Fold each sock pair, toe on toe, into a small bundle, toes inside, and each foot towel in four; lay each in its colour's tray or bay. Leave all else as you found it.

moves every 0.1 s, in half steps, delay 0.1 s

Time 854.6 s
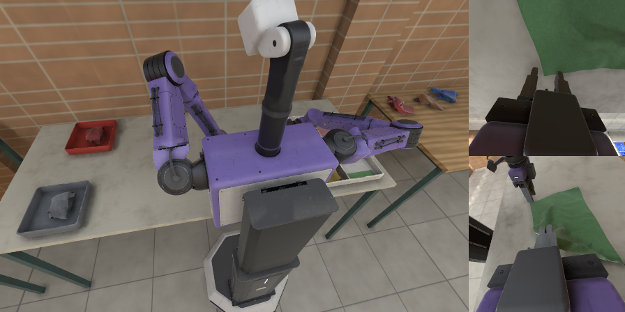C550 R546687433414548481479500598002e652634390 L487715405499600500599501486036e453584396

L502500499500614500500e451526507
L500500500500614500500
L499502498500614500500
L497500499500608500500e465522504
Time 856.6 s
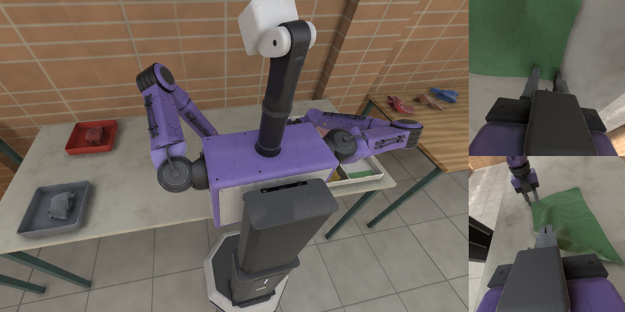C550 R546687433414548481479500598002e652633390 L487723405500600501531501405031e442596402

hold
L499504498
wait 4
L499504498500500500494
hold
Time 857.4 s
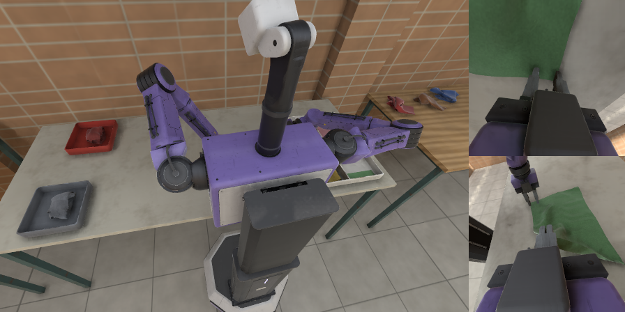C550 R546687433414548481479500598002e652633390 L487723405500600501531501405031e443596402

hold
hold
L500504500500500500496
hold
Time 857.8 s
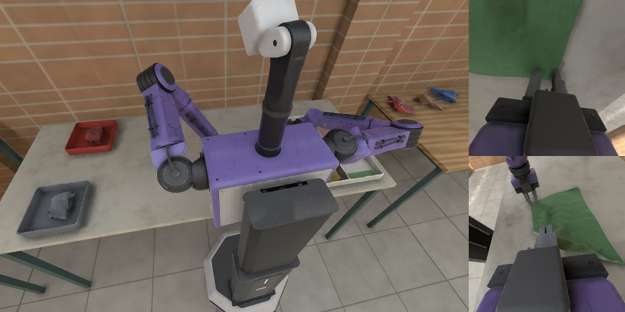C550 R546687433414548481479500598002e652633390 L487723405500600501531501405022e443596402

L500504500500500500495
hold
L500504500500500500495
hold
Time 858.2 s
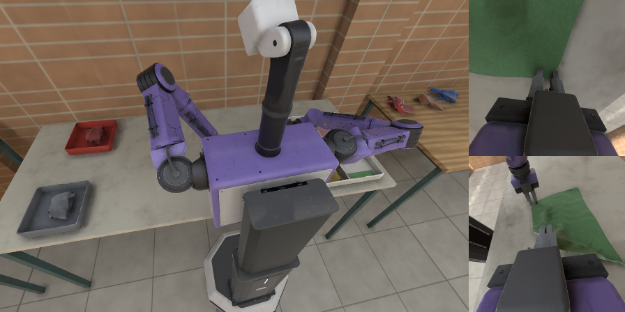C550 R546687433414548481479500598002e652633390 L487723405500600501531501405013e443596402

L497504499500500500496
hold
L497504499500500500497
hold
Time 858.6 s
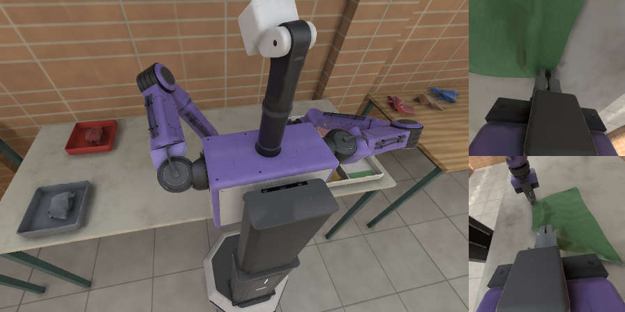C550 R546687433414548481479500598002e652633390 L487723405500600502530502405002e443596402

L500504500500500500505
L500504500500500500495
hold
hold
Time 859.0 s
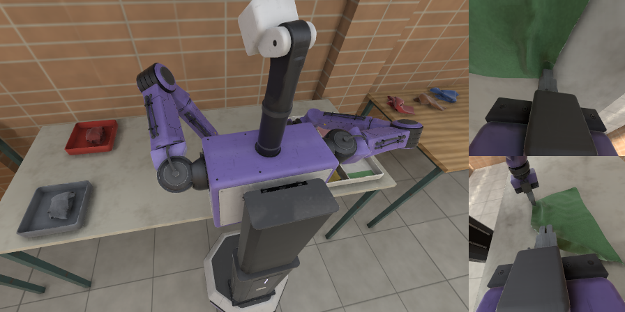C550 R546687433414548481479500598002e652633390 L487723405500600502530502405000e443596402

hold
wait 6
L496494502e490500496
L494486502
L495476504
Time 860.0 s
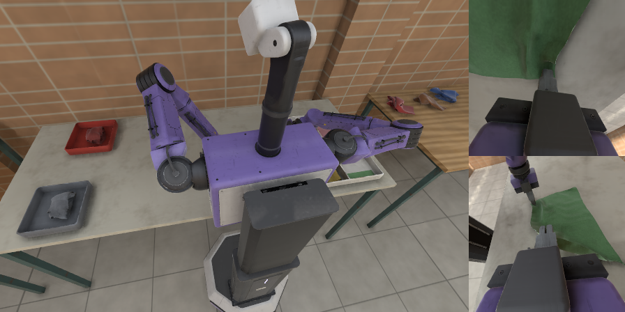C550 R546687433414548481479500598002e652634390 L487722405500600502530502405000e441596401

L495470504
L496468506
L493470505
L493474505
